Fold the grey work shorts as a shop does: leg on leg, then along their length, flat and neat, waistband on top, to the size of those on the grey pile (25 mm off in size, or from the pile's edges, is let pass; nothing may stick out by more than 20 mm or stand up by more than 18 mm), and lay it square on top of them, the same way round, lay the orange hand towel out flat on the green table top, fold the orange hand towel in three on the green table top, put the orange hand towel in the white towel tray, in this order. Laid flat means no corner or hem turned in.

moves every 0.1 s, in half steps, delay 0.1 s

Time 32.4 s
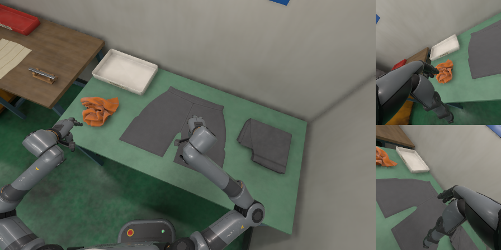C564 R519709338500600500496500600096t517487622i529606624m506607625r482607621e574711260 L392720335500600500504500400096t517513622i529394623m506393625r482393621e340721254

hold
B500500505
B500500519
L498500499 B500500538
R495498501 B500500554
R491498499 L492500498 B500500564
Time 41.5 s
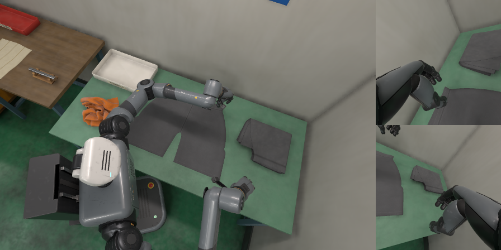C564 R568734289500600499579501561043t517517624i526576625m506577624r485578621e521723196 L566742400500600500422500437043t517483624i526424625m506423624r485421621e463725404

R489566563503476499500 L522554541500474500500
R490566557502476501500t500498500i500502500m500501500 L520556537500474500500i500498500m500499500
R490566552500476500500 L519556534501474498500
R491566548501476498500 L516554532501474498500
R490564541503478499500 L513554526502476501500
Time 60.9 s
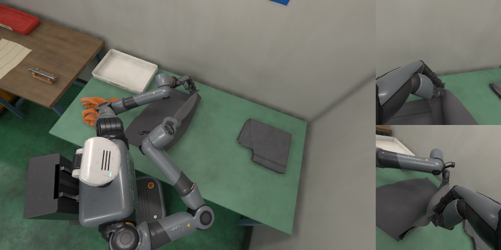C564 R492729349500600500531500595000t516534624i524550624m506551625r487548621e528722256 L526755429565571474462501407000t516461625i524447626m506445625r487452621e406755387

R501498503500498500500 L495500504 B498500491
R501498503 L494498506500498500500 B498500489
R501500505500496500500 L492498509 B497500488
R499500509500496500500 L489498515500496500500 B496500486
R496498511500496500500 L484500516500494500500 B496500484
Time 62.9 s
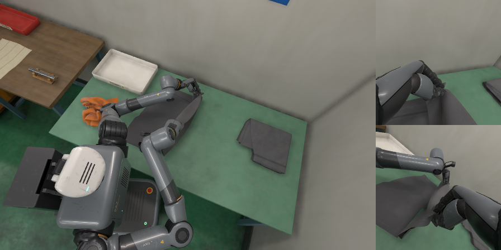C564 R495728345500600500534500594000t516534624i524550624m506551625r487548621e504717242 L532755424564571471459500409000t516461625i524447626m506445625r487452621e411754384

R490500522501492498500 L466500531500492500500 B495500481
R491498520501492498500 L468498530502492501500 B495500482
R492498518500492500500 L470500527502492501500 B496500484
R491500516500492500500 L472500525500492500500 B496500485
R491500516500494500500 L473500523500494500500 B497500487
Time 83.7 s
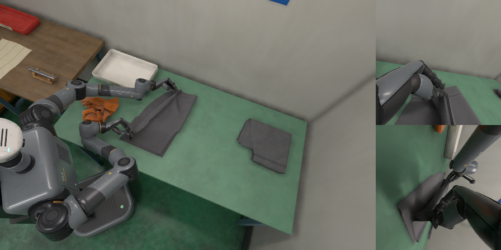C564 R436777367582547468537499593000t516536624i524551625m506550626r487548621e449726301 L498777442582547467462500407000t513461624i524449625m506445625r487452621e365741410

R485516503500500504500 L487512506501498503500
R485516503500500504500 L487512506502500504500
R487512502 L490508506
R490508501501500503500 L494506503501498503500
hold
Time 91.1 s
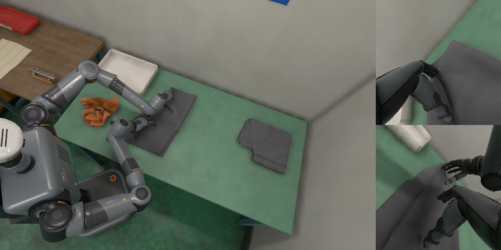C564 R455782372519598490560497580096t516487622i529602625m506607625r482607621e465734273 L486782419488599509456503410096t516513622i529394623m506393625r482393621e396700409

hold
hold
hold
hold
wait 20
R503504499 L504502498
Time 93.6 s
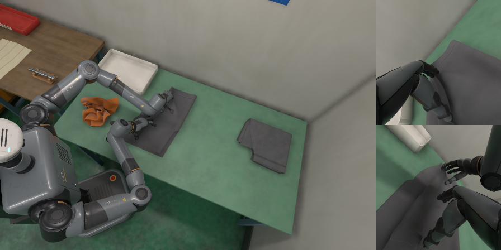C564 R455782372519598490560497580096t516487622i529602625m506607625r482607621e465734273 L486782419488599509456503410096t516513622i529394623m506393625r482393621e396700409

R504508500 L506506497
R505510499 L509510496
R504512498 L509512496
R505514499499502502500e502498497 L509512496500502500500
R505516499 L509514496
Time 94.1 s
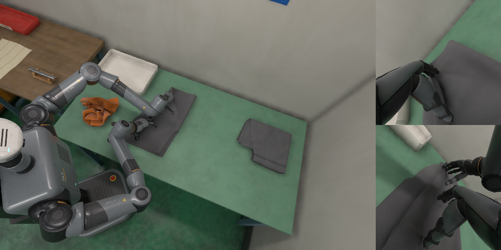C564 R456785372518598489560497580096t516487622i529602625m506607625r482607621e465734272 L488785418488599509455503410096t516513622i529394623m506393625r482393621e398702407

R504514498 L506514497498500499500
R504514498 L504514498
R503512499 L503512499
R500510500 L503510499
R500506500 L500506500
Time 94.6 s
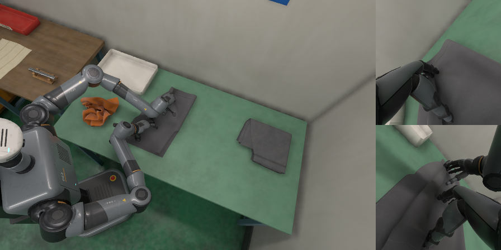C564 R457789372518598489560498580096t516487622i529602625m506607625r482607621e464735272 L489788418489599508456502410096t516513622i529394623m506393625r482393621e400705406

hold
hold
Ri501505498
R500500500502500501500i501506498
Ri501507498
Ri500505498
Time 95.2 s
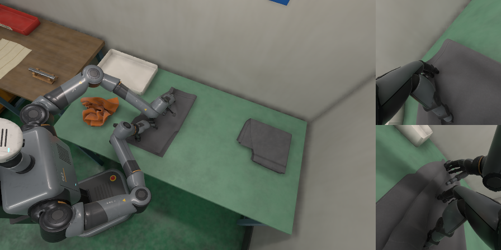C564 R457789372518598490560497580096t516487622i529605624m506607625r482607621e465736271 L489789418489599508455502410096t516513622i529394623m506393625r482393621e400705406

Ri500501500 L500502500
R500502500
Ri500499500
R500502500i500499500 L500502500
R500502500
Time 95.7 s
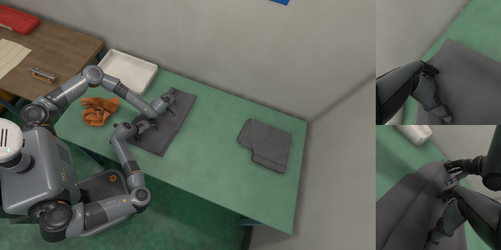C564 R457790372518598490560497580096t516486622i529606623m506607625r482607621e464736271 L489789418489599508456502410096t516513622i529394623m506393625r482393621e400705406

hold
hold
hold
Rt501501500
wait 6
Rt501501500i500498500
Ri500497501
Rt500502500i500496501
Ri499495502
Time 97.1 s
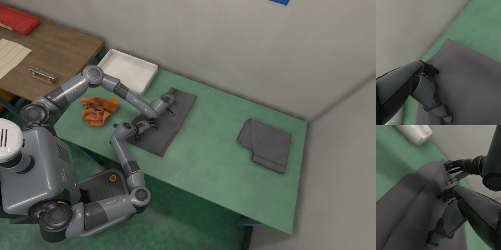C564 R457790372518598490560497580096t518488621i529604623m506607625r482607621e464736271 L489789418489599508456502410096t516513622i529394623m506393625r482393621e400705406

Rt500503501i499495502
Rt500504501i500495501
R501502498
hold
Ri500496501
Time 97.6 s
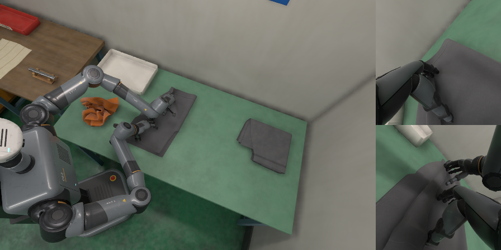C564 R457790372518598490560497580095t517492622i528599625m506607625r482607621e464736271 L489789418489599508456502410096t516513622i529394623m506393625r482393621e400705406

R500502500i499495502
Ri499494502
Ri500496501
Rt501501500
R500500500498500499500i500499500 L500498500
R498494499 L500492500
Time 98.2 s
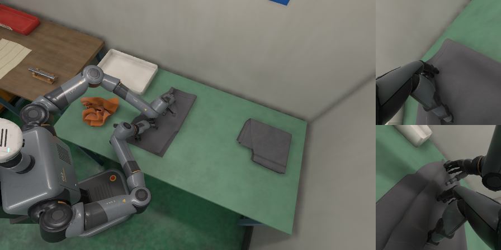C564 R457789372518598490560497580094t518492622i528597626m506607625r482607621e464736271 L489789418489599508455502410096t516513622i529394623m506393625r482393621e400705406

R497492501i500499500 L497492501
R496494502t499498501 L496494502
R494498503t499496501i501506499 L495498504
R493498505t499496500i501509498 L495498504
R491500504t500497499i501507498 L493500505
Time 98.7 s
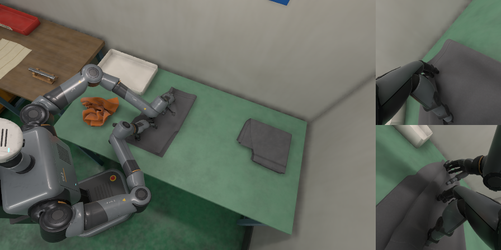C564 R456788372518598489560497580096t517488622i529604624m506607625r482607621e464736272 L488788419489599508455502410096t516513622i529394623m506393625r482393621e399704407

R490500506 L490500506
R488500505 L487500506
R487498506i500502499 L486500508
R484500507 L485500510
R483500509 L485500510
